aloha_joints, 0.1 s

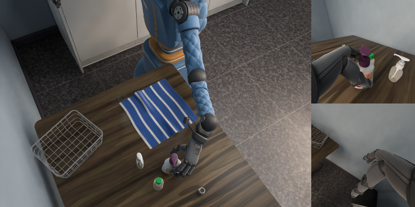R joints 121 -10 -47 61 46 -116 52, 596 52 1148, 0 0 -100, 100 0 0, 96, tips 17 -13 122, 29 106 123, 6 107 125, -18 107 121. L joints 38 52 48 59 45 -66 12, 516 814 848, 62 -22 -76, -47 -87 -13, 72, tips 17 -2 124, 27 -89 124, 6 -92 124, -17 -91 121. Torso joints 190. Camera 765 1052 1905, -26 -42 -87, -87 50 2
[0.669, 0.915, 0.842, 1.034, 0.783, -1.151, 0.216, 0.75, 0.017, -0.002, 0.124, 0.027, -0.089, 0.124, 0.006, -0.092, 0.124, -0.017, -0.091, 0.121, 2.115, -0.172, -0.824, 1.061, 0.802, -2.016, 0.913, 1.00, 0.017, -0.013, 0.122, 0.029, 0.106, 0.123, 0.006, 0.107, 0.125, -0.018, 0.107, 0.121, 0.190]

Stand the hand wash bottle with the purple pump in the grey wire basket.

[0.669, 0.916, 0.842, 1.034, 0.783, -1.151, 0.216, 0.67, 0.017, -0.006, 0.124, 0.026, -0.083, 0.124, 0.006, -0.087, 0.124, -0.017, -0.086, 0.121, 2.115, -0.172, -0.824, 1.061, 0.802, -2.016, 0.913, 1.00, 0.017, -0.013, 0.122, 0.029, 0.106, 0.124, 0.006, 0.107, 0.125, -0.018, 0.107, 0.121, 0.190]
